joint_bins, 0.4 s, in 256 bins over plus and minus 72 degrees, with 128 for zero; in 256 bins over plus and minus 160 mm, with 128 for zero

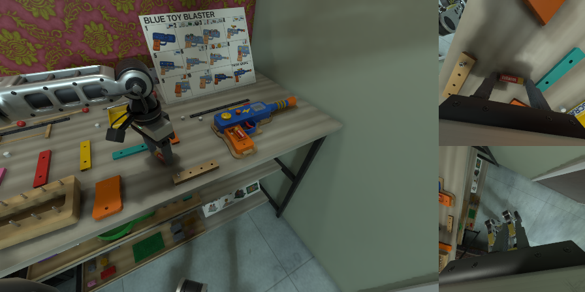R joints -6 132 34 111 -42 94 -126, 322 -269 287, 0 0 -100, -26 -97 0, 15. L joints 82 58 -86 112 -95 89 27, 408 244 22, 0 0 -100, 46 89 0, 62. Torso joints 304. Base. Head 12 45. Camera 120 17 380, 69 15 -71, 21 -98 0

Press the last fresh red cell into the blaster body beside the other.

128 128 128 128 128 128 128 36 128 128 128 128 128 128 128 125 128 128 128 128 128 128
